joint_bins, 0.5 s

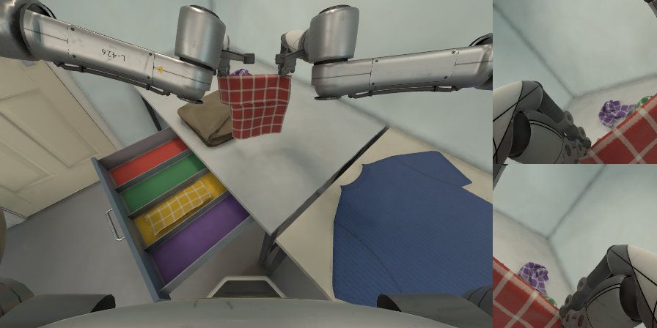R joints 89 63 -83 125 33 -68 89, 688 -113 1116, 41 3 -91, 90 16 41, 0, tips 18 45 134, 25 52 135, 7 54 136, -11 52 131. L joints 101 54 -94 124 37 -79 105, 675 65 1117, 41 3 -91, -91 2 -41, 0, tips 19 -53 132, 27 -58 137, 6 -48 133, -11 -52 132. Torso joints 683. Base. Head 0 52. Camera 131 -1 1375, 62 0 -79, 0 -100 0

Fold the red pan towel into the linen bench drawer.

128 127 128 128 128 126 129 0 128 128 128 128 128 128 128 128 128 128 128 128 128 128 128 129 128 128 128 0 128 128 128 128 128 128 128 128 128 128 128 128 128 138 132 182 128 128
